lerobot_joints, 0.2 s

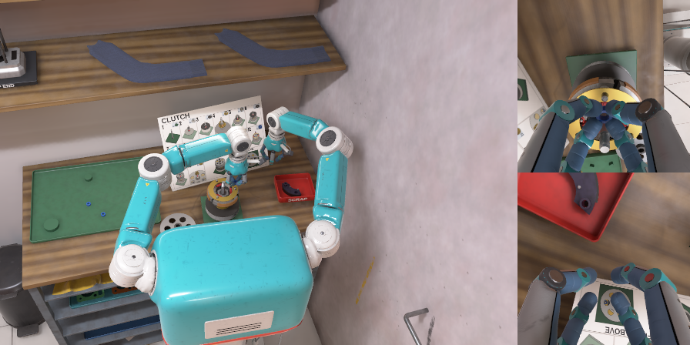R joints 106 47 -118 69 125 -66 -41, 576 -269 127, 0 1 -100, 34 94 1, 24, tips 0 -19 123, 19 0 123, 0 19 123, -19 0 123. L joints 100 8 -68 67 -88 95 -63, 431 -93 188, 0 0 -100, -79 -61 0, 10, tips 0 12 122, 11 0 122, 0 -11 122, -12 0 122. Torso joints 413. Base. Camera -672 176 1555, 63 -20 -75, -21 -97 9
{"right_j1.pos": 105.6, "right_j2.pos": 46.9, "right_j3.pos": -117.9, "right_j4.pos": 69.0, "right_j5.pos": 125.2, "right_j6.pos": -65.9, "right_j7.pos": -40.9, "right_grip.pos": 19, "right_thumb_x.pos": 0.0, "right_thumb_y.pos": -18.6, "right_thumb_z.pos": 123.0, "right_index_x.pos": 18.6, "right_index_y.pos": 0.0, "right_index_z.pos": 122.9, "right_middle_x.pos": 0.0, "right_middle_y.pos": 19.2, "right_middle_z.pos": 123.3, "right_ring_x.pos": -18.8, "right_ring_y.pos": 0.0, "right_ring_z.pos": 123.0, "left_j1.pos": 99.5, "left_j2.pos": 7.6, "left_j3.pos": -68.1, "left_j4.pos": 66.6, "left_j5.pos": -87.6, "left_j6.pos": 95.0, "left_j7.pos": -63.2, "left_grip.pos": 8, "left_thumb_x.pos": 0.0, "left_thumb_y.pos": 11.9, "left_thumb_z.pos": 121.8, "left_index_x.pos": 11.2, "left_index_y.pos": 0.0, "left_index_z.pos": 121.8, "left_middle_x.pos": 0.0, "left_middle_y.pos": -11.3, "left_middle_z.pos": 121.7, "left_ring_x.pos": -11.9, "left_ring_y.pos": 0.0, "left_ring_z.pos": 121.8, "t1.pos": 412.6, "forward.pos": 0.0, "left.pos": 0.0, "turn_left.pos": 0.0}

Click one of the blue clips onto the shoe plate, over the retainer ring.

{"right_j1.pos": 105.6, "right_j2.pos": 46.9, "right_j3.pos": -117.9, "right_j4.pos": 69.0, "right_j5.pos": 125.2, "right_j6.pos": -65.9, "right_j7.pos": -40.9, "right_grip.pos": 20, "right_thumb_x.pos": 0.0, "right_thumb_y.pos": -18.5, "right_thumb_z.pos": 122.9, "right_index_x.pos": 17.9, "right_index_y.pos": 0.0, "right_index_z.pos": 122.9, "right_middle_x.pos": 0.0, "right_middle_y.pos": 18.9, "right_middle_z.pos": 123.2, "right_ring_x.pos": -18.7, "right_ring_y.pos": 0.0, "right_ring_z.pos": 123.0, "left_j1.pos": 97.9, "left_j2.pos": 7.2, "left_j3.pos": -69.4, "left_j4.pos": 67.2, "left_j5.pos": -88.7, "left_j6.pos": 93.4, "left_j7.pos": -62.9, "left_grip.pos": 0, "left_thumb_x.pos": 0.0, "left_thumb_y.pos": -2.2, "left_thumb_z.pos": 113.7, "left_index_x.pos": -10.4, "left_index_y.pos": 0.0, "left_index_z.pos": 107.6, "left_middle_x.pos": 0.0, "left_middle_y.pos": 9.0, "left_middle_z.pos": 107.9, "left_ring_x.pos": 9.0, "left_ring_y.pos": 0.0, "left_ring_z.pos": 108.8, "t1.pos": 412.6, "forward.pos": -0.1, "left.pos": 0.0, "turn_left.pos": 0.0}
